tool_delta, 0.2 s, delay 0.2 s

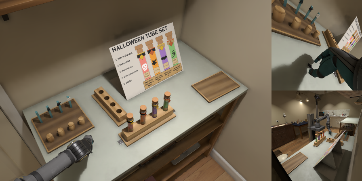R -210 934 492, 0 100 0, 11 0 99, 16, tips 13 19 104, 13 58 105, 6 37 62. Base. Camera 960, 0 74 67, 100 0 0

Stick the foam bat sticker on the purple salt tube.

R501502492500500460500t500500500i500500500 B500500500
